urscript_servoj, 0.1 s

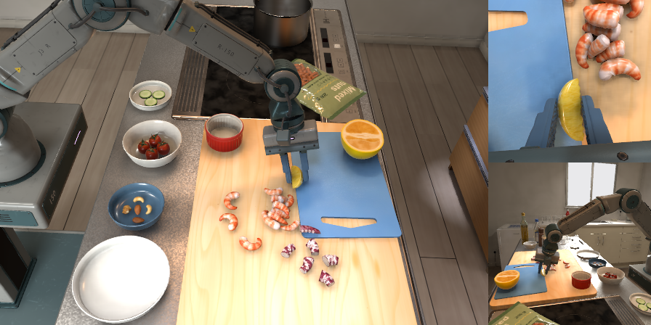R joints -9 46 -13 76 -9 46 97, 726 -45 887, 23 -27 -94, -97 -1 -23, 26. Torso joints 455. Camera 615 -715 1637, -1 68 -73, 100 4 3
servoj([-0.1611, 0.8027, -0.2321, 1.3241, -0.1500, 0.8025, 1.7005])
rq_move(195)
set_torso([0.455])

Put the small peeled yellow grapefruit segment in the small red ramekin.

servoj([-0.1621, 0.7984, -0.2324, 1.3252, -0.1503, 0.8059, 1.7001])
rq_move(201)
